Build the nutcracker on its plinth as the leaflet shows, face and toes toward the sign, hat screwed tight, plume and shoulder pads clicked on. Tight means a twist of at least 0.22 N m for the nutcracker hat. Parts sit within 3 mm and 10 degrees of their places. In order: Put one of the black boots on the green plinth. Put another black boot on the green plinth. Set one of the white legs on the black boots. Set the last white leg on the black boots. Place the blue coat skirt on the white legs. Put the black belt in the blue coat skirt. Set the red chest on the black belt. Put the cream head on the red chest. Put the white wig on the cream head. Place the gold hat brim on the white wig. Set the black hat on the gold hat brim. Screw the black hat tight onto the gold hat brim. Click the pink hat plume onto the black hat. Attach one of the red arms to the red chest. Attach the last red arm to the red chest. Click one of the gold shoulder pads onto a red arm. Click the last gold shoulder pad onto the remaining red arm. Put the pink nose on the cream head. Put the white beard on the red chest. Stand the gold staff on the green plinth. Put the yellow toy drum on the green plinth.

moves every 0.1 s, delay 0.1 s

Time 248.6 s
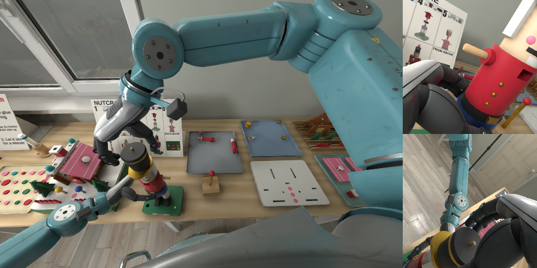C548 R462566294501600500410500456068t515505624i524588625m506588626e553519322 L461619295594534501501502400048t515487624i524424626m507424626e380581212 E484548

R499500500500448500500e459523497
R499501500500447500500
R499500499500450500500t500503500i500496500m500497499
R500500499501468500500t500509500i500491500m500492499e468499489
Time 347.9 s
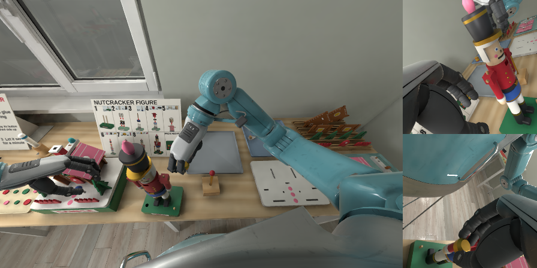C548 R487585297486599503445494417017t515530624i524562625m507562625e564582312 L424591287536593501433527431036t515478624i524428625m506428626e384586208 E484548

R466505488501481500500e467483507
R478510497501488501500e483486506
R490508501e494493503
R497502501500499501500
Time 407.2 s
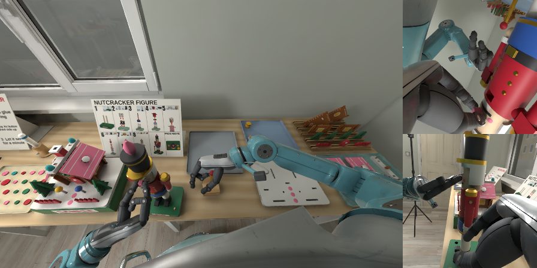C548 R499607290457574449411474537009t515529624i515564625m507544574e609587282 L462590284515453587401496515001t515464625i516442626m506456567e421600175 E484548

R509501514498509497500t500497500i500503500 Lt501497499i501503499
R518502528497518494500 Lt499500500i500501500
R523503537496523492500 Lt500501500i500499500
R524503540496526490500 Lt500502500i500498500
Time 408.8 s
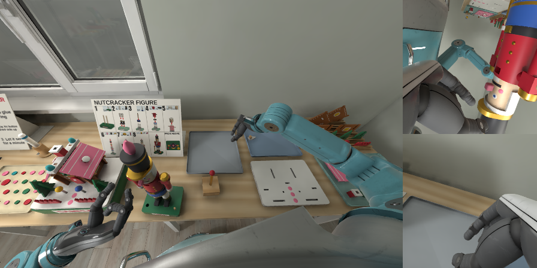C548 R538613351460591495520514597014t515526624i515567625m507544574e611581286 L451583280534447578406474523015t515474625i515432625m506455572e409593174 E484548

R531515531495527490500 L465475536513510518500m500501501
R531517530495527490500 L472478541513510518500m500501501
R532520529495527489500 L487487547512509519500
R533521527496527489500 L503497549512509519500
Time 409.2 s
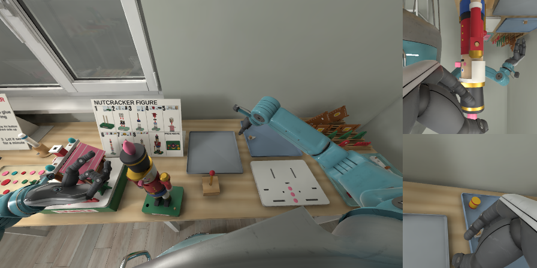C548 R552620365473596502559515580014t515526624i515567625m507544574e603585292 L438573295560447560422445529014t515474625i515432625m507457574e390590198 E484548

R533522525496526489500 L518507545512509518500
R532523525495526490500 L528514539512508517500
R530525525495527490500 L535519534508505512500
R527527522495526490500 L538522531503503506500
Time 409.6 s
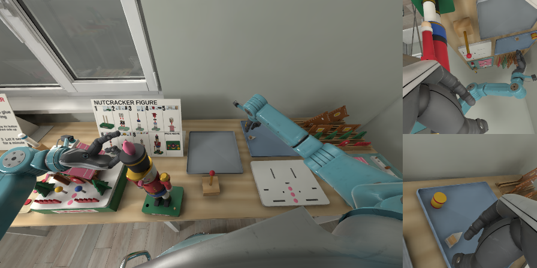C548 R567629376489599503587508549014t515526624i515567625m507544574e592586299 L447578313579456543443423526014t515474625i515432625m507457574e388590225 E484548

R517529513496520491500 L539524529
R506529505498514494500 L538524528
R500519500499508496500 L534521525500499500500
L528517520
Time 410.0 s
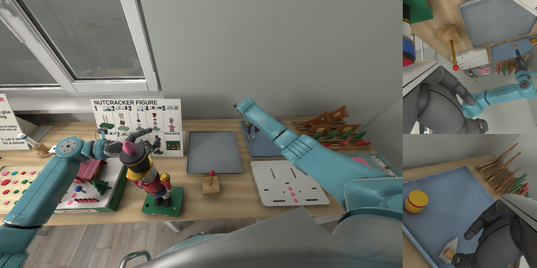C548 R574641380500600500597501523014t515526624i515567625m507544574e578586307 L463588325581458540445421527014t515474625i515432625m507457574e398595240 E484548

L516510511
L506504504
hold
hold
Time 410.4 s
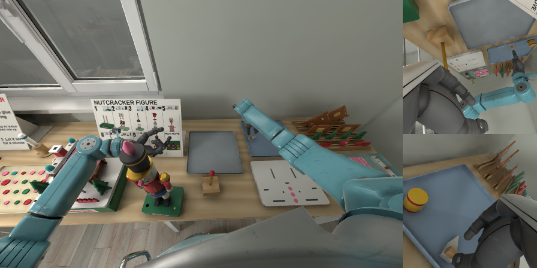C548 R574642380501600500597499522014t515526624i515567625m507544574e576586307 L469591330581458541445421526014t515474625i515432625m507457574e404597245 E484548

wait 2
Lt500501500i500498501m500500501
Lt500509501i500489502m499499509
Lt500523501i502477502m498486534
Lt500530499i506469499m498458547
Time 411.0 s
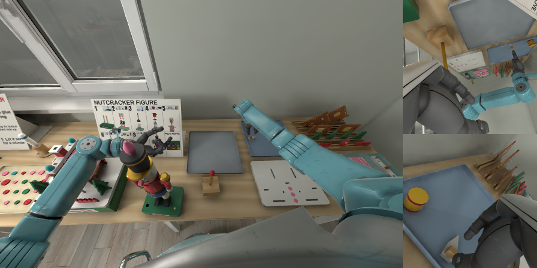C548 R574642380501600500597499523014t515526624i515567625m507544574e576586307 L469591330581458541445421526018t515476625i515429626m506457576e404597245 E484548

Lt500528497i508474497m499446539
Lt500519497m502455517
Lm502473502
Lm502487499
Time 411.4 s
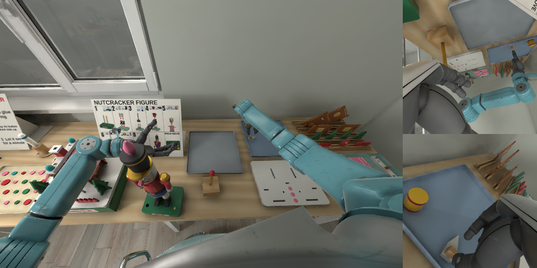C548 R574642380501600500597499523014t515526624i515567625m507544574e576586307 L469591330581458541445421526092t515508624i523396625m505407626e404597245 E484548

hold
hold
R500507500
R500517500500501501500
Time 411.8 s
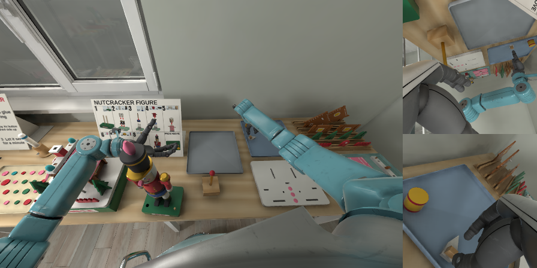C548 R574642380501600500597499523014t515526624i515567625m507544574e576586307 L469591330581458541445421526096t515512623i523395624m507394625e404597245 E484548

R500520500500502501500
R500515500501501500500
R499508500
R500503500
